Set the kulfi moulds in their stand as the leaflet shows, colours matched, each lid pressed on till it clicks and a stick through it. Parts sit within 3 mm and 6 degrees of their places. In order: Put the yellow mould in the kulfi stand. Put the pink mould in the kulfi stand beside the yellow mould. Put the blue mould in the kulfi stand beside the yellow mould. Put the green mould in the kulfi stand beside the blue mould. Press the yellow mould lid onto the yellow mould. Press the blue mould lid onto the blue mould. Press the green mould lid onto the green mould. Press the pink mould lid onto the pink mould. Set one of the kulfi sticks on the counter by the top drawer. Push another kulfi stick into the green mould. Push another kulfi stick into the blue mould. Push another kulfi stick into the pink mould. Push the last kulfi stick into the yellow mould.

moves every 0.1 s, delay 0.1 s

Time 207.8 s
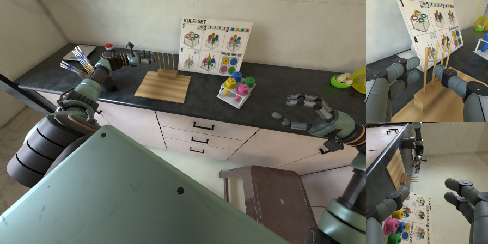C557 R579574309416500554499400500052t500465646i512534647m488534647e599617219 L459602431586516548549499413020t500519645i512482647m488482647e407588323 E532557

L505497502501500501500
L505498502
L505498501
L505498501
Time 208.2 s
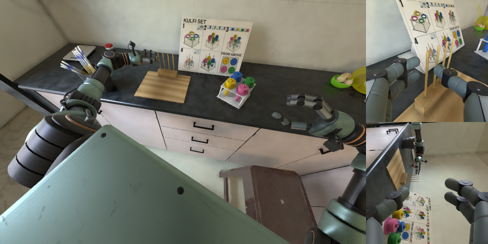C557 R579574309416500554499400500052t500465646i512534647m488534647e599617219 L461601433586516548549500413020t500519645i512482647m488482647e409589324 E532557

L504498501
L504498501
L505498502
L505499501
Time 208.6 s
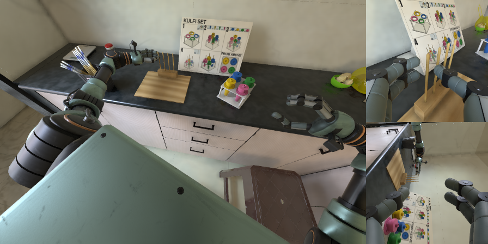C557 R579574309416500554499400500052t500465646i512534647m488534647e599617219 L463601434586516548549500413020t500519645i512482647m488482647e412590326 E532557

L503498500
hold
hold
hold
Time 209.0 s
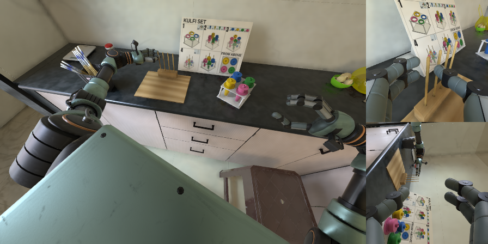C557 R579574309416500554499400500052t500465646i512534647m488534647e599617219 L464601435586516548549500413020t500519645i512482647m488482647e412590326 E532557

Lt500495500i500505500m500506500
hold
Lt500495500i500505500m500506500
Lt500495500i500506500m500506500
Lt500495500i500505500m500506500
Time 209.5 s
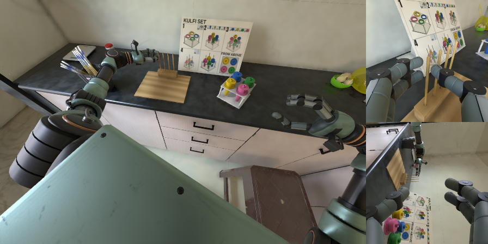C557 R579574309416500554499400500052t500465646i512534647m488534647e599617219 L464601435586516549549500413009t500514645i512487647m488488647e412590326 E532557

Lt500495500i500506500m500506500
Lt500495500i500506499m500506499
Lt500499499i500502499m500502499
Lt500496498i500503498m500503498
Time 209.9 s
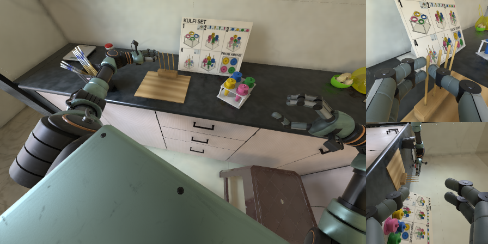C557 R579574309416500554499400500052t500465646i512534647m488534647e599617219 L464601435586516549549500413001t500510646i512492647m488493647e412590326 E532557

Lt500493496i500505497m500505497
Li500504498
Li500505498
Lm500504499
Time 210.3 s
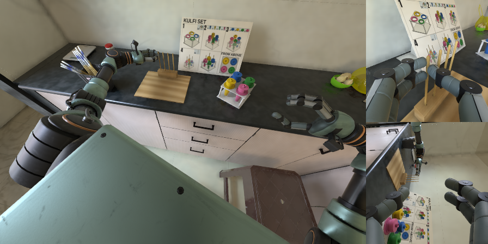C557 R579574309416500554499400500052t500465646i512534647m488534647e599617219 L464601435586516549549500413000t500509645i512492646m488493646e412590326 E532557

Lt500494498
hold
hold
L501496498
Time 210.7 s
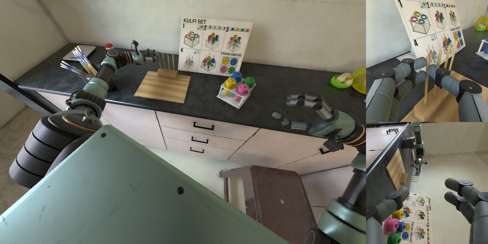C557 R579574309416500554499400500052t500465646i512534647m488534647e599617219 L464601435586516549549500413000t500509645i512492646m488493647e412590326 E532557

L501494498
L500493498
L500492498
L501492498
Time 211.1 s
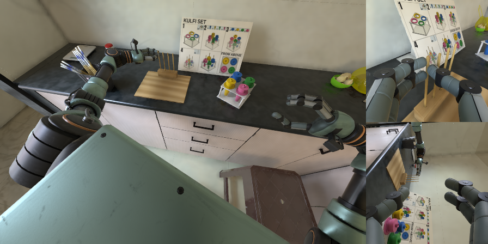C557 R579574309416500554499400500052t500465646i512534647m488534647e599617219 L464599435586516549549500413000t500509645i512492646m488493647e412589326 E532557

L501493499
L500493499
L500493498
L500493498
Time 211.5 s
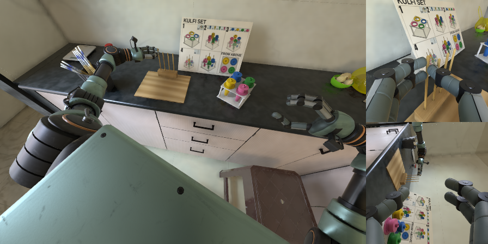C557 R579574309416500554499400500052t500465646i512534647m488534647e599617219 L464596435586516549549500413000t500509645i512492646m488493647e411588326 E532557

L500493498
L501493498
L501493498
L500493499
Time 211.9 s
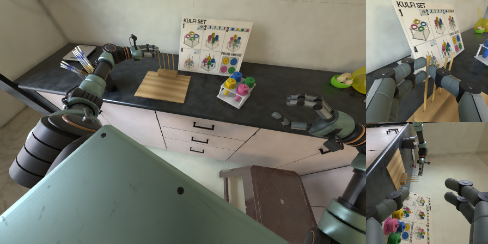C557 R579574309416500554499400500052t500465646i512534647m488534647e599617219 L464594435586516548549500413000t500509645i512492646m488493647e410588326 E532557

L500493499
L500493498
L500493498
L500493498
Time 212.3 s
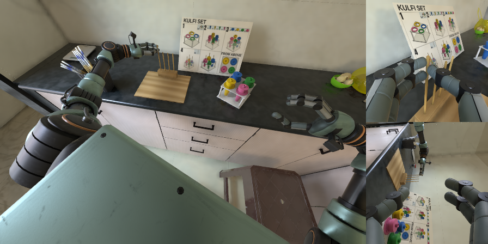C557 R579574309416500554499400500052t500465646i512534647m488534647e599617219 L464592435586516549549500413000t500509645i512492646m488493647e410587326 E532557

L501492498
L501492498
L500493498t500497499i500503499m500504498
L499493498
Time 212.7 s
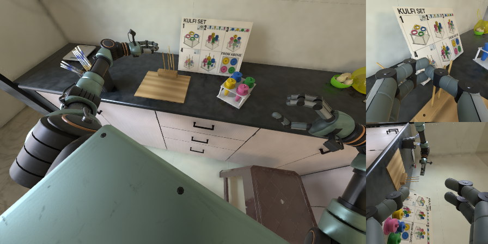C557 R579574309416500554499400500052t500465646i512534647m488534647e599617219 L464589435586516548549500413000t500505644i512495645m488496646e409586327 E532557

L500493499
L500493499m500503499
L500494498
L500494498
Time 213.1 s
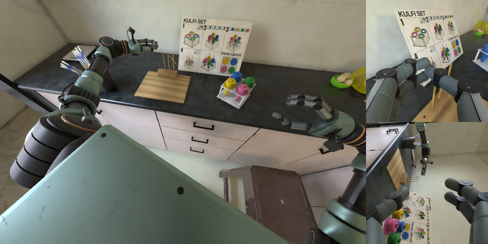C557 R579574309416500554499400500052t500465646i512534647m488534647e599617219 L464587435586516549549500413000t500505644i512496645m488496646e409585327 E532557

hold
Lt500497499
hold
Lm500503499
Lt500499500i500501501m500501500
Lt500510503i500487505m500487504
Lt500534508i500461507m500461507
Lt500556505i500451505m500446504
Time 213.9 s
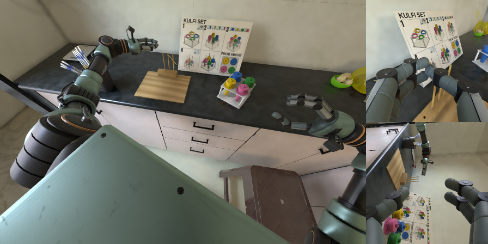C557 R579574309416500554499400500052t500465646i512534647m488534647e599617219 L464586435586516549549500413000t500507645i512493647m488494647e409585327 E532557

Lt500551500i500451498m500451499
Lt500536494m500470496
Lt500519494i500478494m500480494
hold
